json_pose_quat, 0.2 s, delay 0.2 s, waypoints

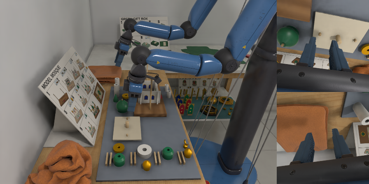R 624 -196 128, 34 6 -94, -17 98 0, 40. L 549 210 99, 16 -1 -99, 0 100 -1, 31. Base. Camera 556 904 574, -4 -86 -51, -100 4 2
{"right": {"position": [0.624, -0.196, 0.128], "rotation": [0.172, -0.085, 0.981, 0.016], "gripper": 0.040}, "left": {"position": [0.549, 0.210, 0.099], "rotation": [0.080, 0.001, 0.997, -0.003], "gripper": 0.031}, "base": [0.000, 0.000, 0.000]}

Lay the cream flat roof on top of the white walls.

{"left": {"position": [0.565, 0.254, 0.076], "rotation": [0.084, 0.001, 0.996, -0.002]}, "base": [0.000, 0.000, -0.001]}
